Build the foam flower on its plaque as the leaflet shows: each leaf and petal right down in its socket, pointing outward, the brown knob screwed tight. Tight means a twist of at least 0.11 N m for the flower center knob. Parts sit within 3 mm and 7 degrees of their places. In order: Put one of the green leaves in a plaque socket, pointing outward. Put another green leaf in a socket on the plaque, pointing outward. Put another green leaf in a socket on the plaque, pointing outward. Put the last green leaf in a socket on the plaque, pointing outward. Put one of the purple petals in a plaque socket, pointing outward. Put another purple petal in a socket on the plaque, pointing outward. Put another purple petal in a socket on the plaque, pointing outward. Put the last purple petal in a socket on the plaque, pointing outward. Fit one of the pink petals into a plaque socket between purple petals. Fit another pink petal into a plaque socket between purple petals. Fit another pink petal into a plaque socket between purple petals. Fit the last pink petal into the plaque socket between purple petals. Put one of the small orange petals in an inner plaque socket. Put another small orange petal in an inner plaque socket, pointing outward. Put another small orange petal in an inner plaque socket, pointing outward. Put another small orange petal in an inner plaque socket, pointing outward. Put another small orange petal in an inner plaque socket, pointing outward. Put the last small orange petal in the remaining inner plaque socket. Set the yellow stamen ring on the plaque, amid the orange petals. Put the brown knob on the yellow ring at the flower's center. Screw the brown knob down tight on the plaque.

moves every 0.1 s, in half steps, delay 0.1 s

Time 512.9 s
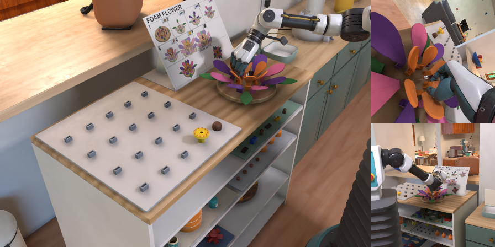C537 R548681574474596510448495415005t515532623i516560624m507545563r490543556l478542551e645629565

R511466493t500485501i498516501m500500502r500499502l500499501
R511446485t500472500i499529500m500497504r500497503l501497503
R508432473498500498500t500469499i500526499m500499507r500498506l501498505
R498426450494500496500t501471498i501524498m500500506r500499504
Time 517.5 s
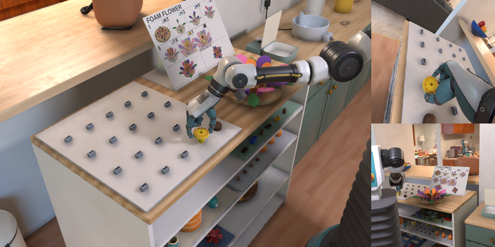C537 R507683485500600500406500465032t515513624i515577626m507543574r490540566l479539559e608627494

Rt501500500i500499500
Rt501506500i501495499m500500499r500500499
Rt501513499i501490498m500500497r500500497l500500498
Rt500516498i501486497l501500497
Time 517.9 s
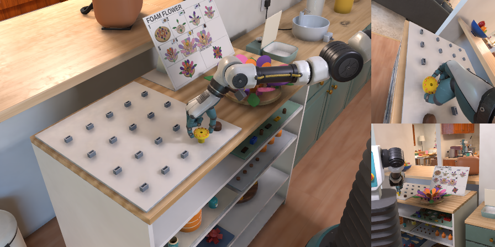C537 R507683485500600500406500465031t515513624i515574625m507543574r490540566l479539559e608627494

Rm500500497r500500497
Rt500516497i501485497m500500497r500500497l501501497
Rm500500497r500500497
Rt501515498m500500497r500500497l500500498
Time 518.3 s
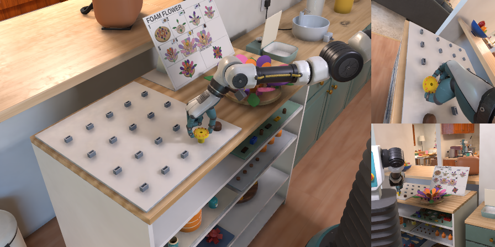C537 R507683485500600500406500465028t515515624i515574625m507543571r490540563l479539557e608627494

Rm500500497r500500497l500500498
hold
Rt500515498m500500497r500501497l500501498
R502492498
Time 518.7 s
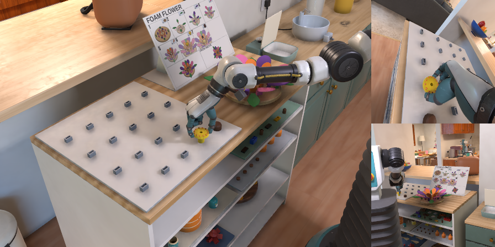C537 R507683485500600500406500465028t515515624i514573625m507543566r490540559l479540553e608627494

R502490498
R502486498m500501498r500501499l500501499
R500482498
R502478498
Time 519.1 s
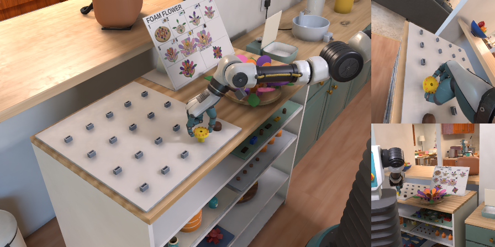C537 R507683485500600500406500465028t515515624i514573625m507543564r490541557l479541552e608627494

R502474498m500501500r499501499
R502472498
R502474498
R502482500
